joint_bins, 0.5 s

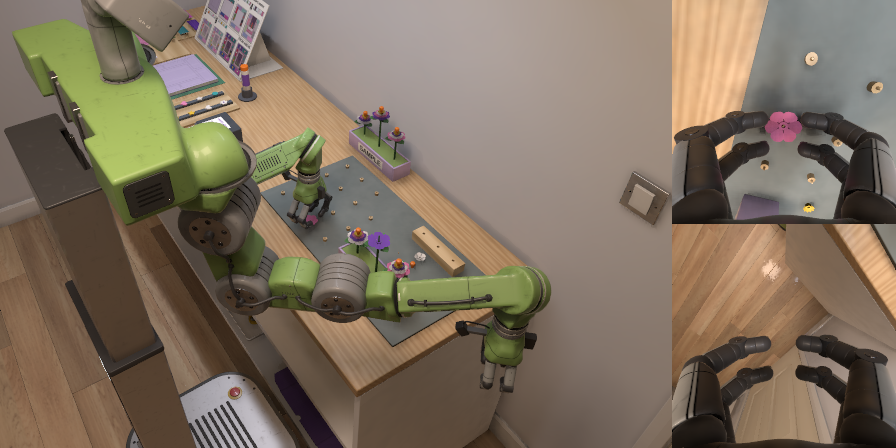R joints 44 11 70 27 129 136 40, 444 -554 165, 0 0 -100, 72 69 0, 24, tips 19 -20 130, 18 20 131, -18 20 130, -18 -20 130. L joints -8 -20 63 57 137 124 -18, 469 144 28, 0 0 -100, 95 31 -1, 31, tips 19 24 131, 18 -23 130, -18 -23 130, -18 23 131. Torso joints 754. Base. Camera -178 -898 1180, 42 59 -69, 82 -57 0

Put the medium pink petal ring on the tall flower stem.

128 128 128 128 128 128 128 48 128 128 128 128 128 128 128 128 128 128 128 128 128 130 123 127 131 123 131 64 128 128 128 128 128 128 128 128 128 128 128 128 128 128 128 128
